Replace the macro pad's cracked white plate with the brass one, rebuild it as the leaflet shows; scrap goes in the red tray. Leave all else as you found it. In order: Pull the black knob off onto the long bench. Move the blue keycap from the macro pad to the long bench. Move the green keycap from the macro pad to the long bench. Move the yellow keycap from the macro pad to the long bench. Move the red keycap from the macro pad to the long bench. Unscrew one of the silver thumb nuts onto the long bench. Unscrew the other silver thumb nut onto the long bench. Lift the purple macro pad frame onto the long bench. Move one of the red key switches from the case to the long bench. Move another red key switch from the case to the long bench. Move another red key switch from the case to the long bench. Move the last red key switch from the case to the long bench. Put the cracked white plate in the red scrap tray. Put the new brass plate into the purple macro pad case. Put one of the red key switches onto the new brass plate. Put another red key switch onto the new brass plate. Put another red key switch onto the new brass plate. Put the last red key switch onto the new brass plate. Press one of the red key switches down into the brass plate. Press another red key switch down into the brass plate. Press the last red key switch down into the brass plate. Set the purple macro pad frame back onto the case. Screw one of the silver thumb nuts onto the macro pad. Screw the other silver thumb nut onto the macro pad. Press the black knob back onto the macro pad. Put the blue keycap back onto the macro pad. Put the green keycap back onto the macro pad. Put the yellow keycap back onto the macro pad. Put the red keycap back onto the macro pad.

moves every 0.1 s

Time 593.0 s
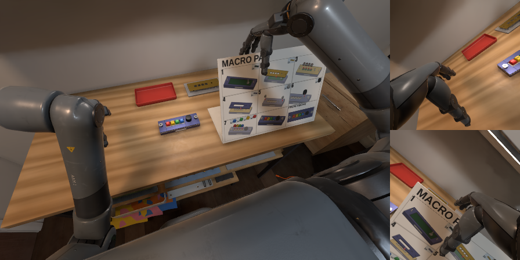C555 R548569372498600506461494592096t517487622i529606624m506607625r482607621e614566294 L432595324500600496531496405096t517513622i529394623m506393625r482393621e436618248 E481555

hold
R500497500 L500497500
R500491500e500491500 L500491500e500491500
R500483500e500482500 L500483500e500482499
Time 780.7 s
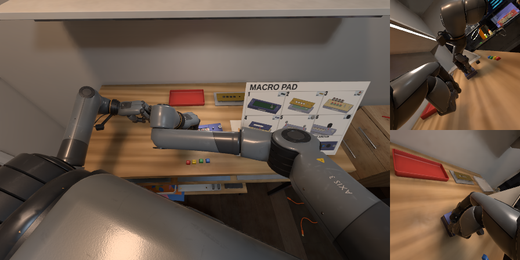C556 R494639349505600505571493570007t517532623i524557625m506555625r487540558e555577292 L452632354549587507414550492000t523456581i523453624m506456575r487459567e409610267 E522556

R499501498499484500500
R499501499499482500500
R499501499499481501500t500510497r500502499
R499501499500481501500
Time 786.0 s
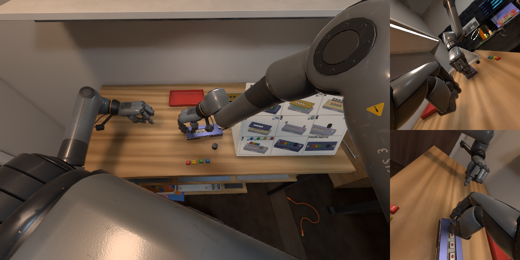C556 R491639349494600502402494521015t516529624i525561625m506559625r486543557e549524296 L452633354549587507414550492000t523456581i523453624m506456575r487459567e409610267 E522556

Rt500499500i500505499m500507500r500498507
Rt500502500i500501500m500501500r500498506
R500500500500502500500i500499500r500499505
R500500499500507500500e518504502
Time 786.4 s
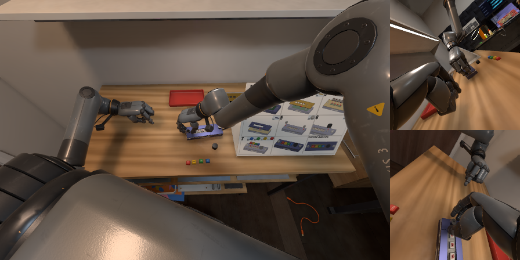C556 R491639349494600502403494522021t516528624i525566625m506565625r487540565e549524296 L452633354549587507414550492000t523456581i523453624m506456575r487459567e409610267 E522556

R499500499500513500500e540513503
R498501498499518500500e566537502
R500501499499522500500e573558497
R503500500500525500500t501500500e559562491
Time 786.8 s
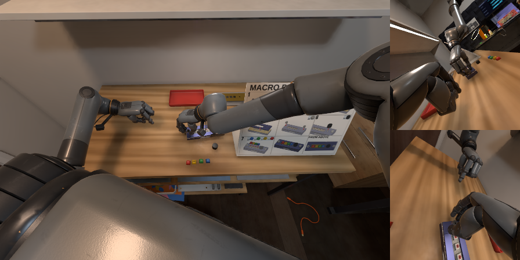C556 R491639348495600502409494541020t516529624i525566625m506565625r487540566e573537296 L452633354549587507414550492000t523456581i523453624m506456575r487459567e410610267 E522556

R503500503502527500500
R500500501501527500500
R498500500500527500500
R498500500500527500500
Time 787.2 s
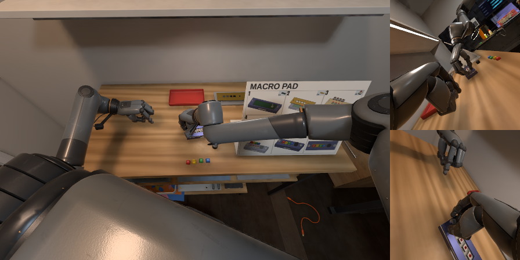C556 R492638349497600505436495577020t517529624i525566625m506565625r487540566e583554293 L452632354549587507414550492000t523456581i523453624m506456575r487459567e409610267 E522556

R499500500501526500500
R499500500501526500500e491515500
R499500500500526500500e488512502
R499500500500526500500e485511503
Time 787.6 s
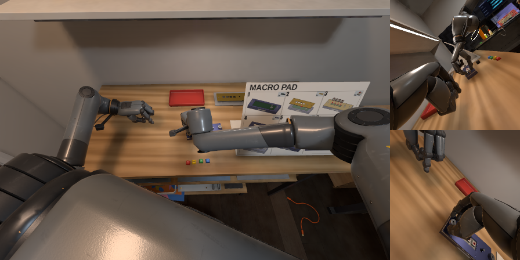C556 R493639350499600506470494595020t517529624i525566625m506565625r487540566e580562293 L452632354549587507414550492000t523456581i523453624m506456575r487459567e409610267 E522556

R499501500500526500500e483512503
R500500500501527499500e481511503
R500501500500527499500e479511502
R499500500500526500500e478510502
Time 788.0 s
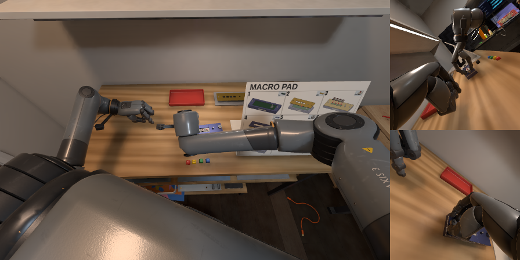C556 R493639350501600506510494599020t517529624i525566625m506565625r487540566e572567294 L452632354549587507414550492000t523456581i523453624m506456575r487459567e409610267 E522556

R500500500500526499500
R500500500500526499500e476506503
R500500500500526499500e476503502
R500500500500526500500e476506500
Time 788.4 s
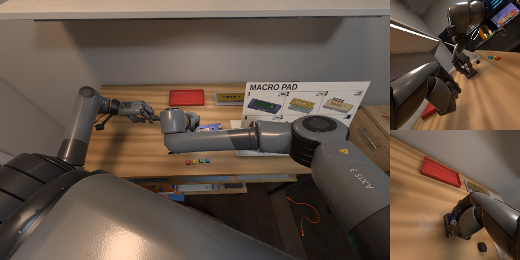C556 R494639349503600505543494590020t517529624i525566625m506565625r487540566e562570294 L452632354549587507414550492000t523456581i523453624m506456575r487459567e409610267 E522556

R500500499500525500500e477507499
R500501499500520499500e480500501
R500500500500514499500e485494503
R501500500500507500500e492494502
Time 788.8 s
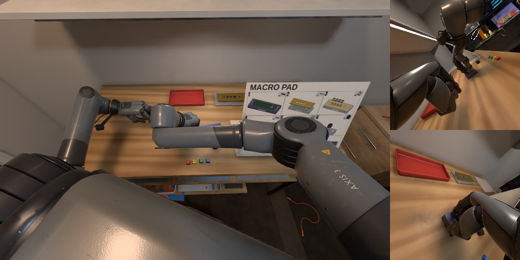C556 R494639349505600504571494570020t517529624i525565625m506564624r487540566e554570295 L452632354549587507414550492000t523456581i523453624m506456575r487459567e409610267 E522556

Re498498501
R501500500500500500500
hold
R500500500t500502500i500497500m500499501
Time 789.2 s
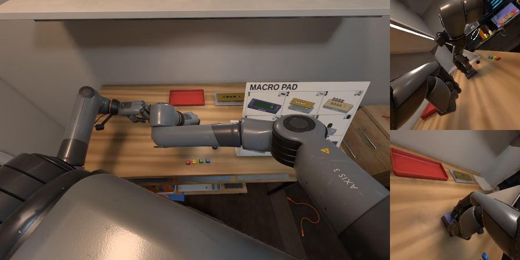C556 R494639349505600504573494568019t517529624i525565625m506564624r487540566e554569295 L452632354549587507414550492000t523456581i523453624m506456575r487459567e409610267 E522556

R500500499t500503499i500498500m500499500e499497501
R500500498t501507498i500497499m500497499r500500498e499494502
Rt501510497i500496498m500496498r500500497
Rt501509498i500496499m500496499
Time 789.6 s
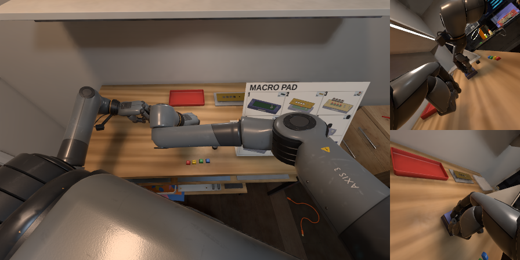C556 R494639348505600504573494568012t517533622i525562624m506561623r487540565e554568295 L452633354549587507414550492000t523456581i523453624m506456575r487459567e409610267 E522556

R500500500r500500497
Rr500500497
Ri500497499m500498499
Rt500507498r500500497
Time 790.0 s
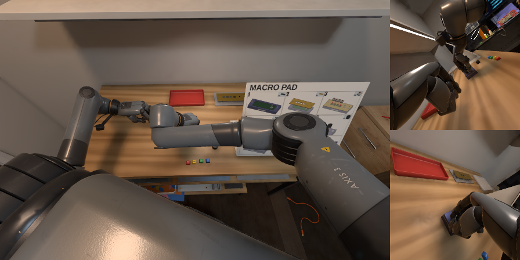C556 R494639348505600504573494568009t517535622i525560624m506559623r487540561e554568295 L452633354549587507414550492000t523456581i523453624m506456575r487459567e409610267 E522556

hold
Rr500501497
hold
Rt501507498
Rt501504499i500499500m500500501r500501499
hold
R501500500500499500500t500505499i500498500m500499500r500501499
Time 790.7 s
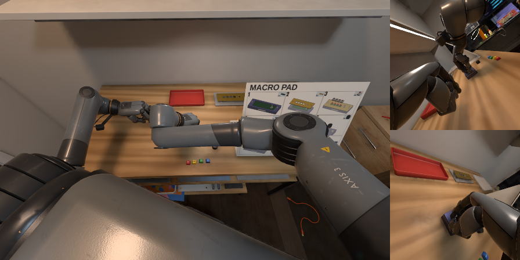C556 R494639348505600504573494568009t517535622i525561624m506559624r487541557e554568295 L452633354549587507414550492000t523456581i523453624m506456575r487459567e409610267 E522556

R501500500500495500500t500506499m500498499r500501499
R500500500500489500500
R501500500500482500500t501507498i500497499
R501500500500477500500
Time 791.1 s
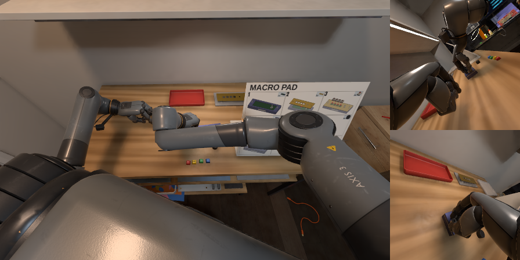C556 R494639348505600504564494576009t517535623i525561624m506559624r486543556e558567296 L452633354549587507414550492000t523456581i523453624m506456575r487459567e409610267 E522556

R501500500500476500500t501508498i500496499m500497499e521488502
R501500500500476500500e521487501
R501500500500475500500e521488500
R501499500500475501500e521489499
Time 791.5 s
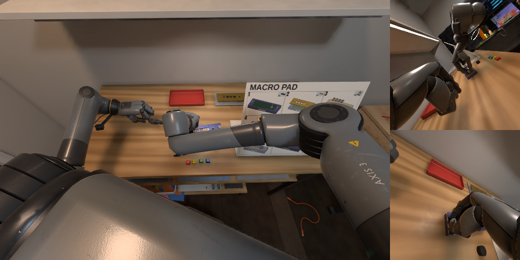C556 R494639349503600506534493594008t518535623i525560624m506558623r486543556e566562296 L452632354549587507414550492000t523456581i523453624m506456575r487459567e409610267 E522556

R501499500500475501500e520489498
R501500500500475500500t500509497i500495499m500497499
R501500500500475500500
R501500500499475500500
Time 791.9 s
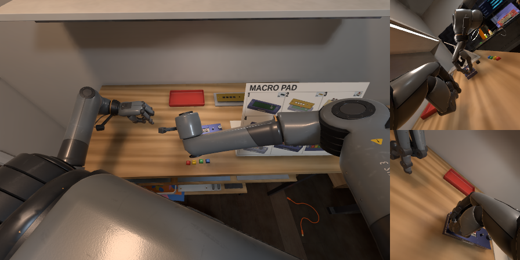C556 R493640349501600507493493600007t517536623i525560624m506558624r486543556e574558295 L452633354549587507414550492000t523456581i523453624m506456575r487459567e409610267 E522556

R501500500499475500500
R501500500500475501500e514488497
R501500500500475501500
R501500500500475500500
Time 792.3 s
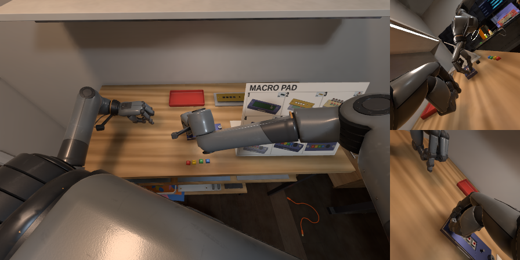C556 R493640349498600506457494590007t517536623i525560625m506558624r486543556e580554294 L452633354549587507414550492000t523456581i523453624m506456575r487459567e409610267 E522556

R501500500500475500500
R501500500499476501500
R501500500499476501500e496477503
R501500500500475500500
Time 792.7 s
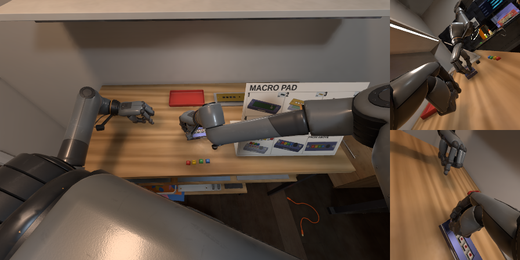C556 R493639349496600505428494569007t517536623i525561625m506558624r486543556e580546294 L452633354549587507414550492000t523456581i523453624m506456575r487459567e409610267 E522556

R501500500500475500500
R501500500499476500500
R501500500500481500500
R500499500500487500500t502507498i499494498
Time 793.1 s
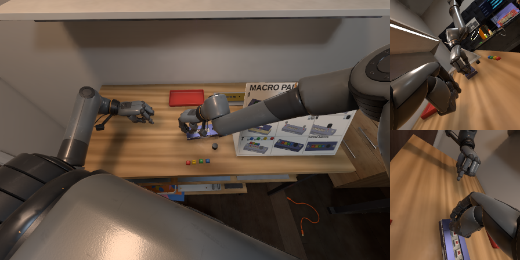C556 R493639349495600503409494541007t517536622i525561625m506559624r486543556e570532296 L452633354549587507414550492000t523456581i523453624m506456575r487459567e410610267 E522556

R500499500500493500500t501506499m500497499
Rt501504499i500495498m500498499
Rm500498500
hold
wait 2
